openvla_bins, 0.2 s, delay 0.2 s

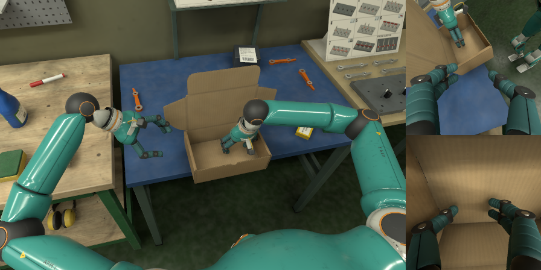R 120 40 917, -12 45 89, -96 17 -21, 55, tips 0 -37 146, 12 35 146, -12 35 146. L -120 19 743, 67 35 65, -22 94 -27, 55, tips 0 36 145, 12 -36 147, -12 -36 146. Base. Camera 1608, 3 -63 -78

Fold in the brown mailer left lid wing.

128 128 128 128 128 128 114 128 128 127 128 128 128 128 128 128 116 114 140 113 135 82 112 128 128 128 128 128 128 128 128 128 128 128 128
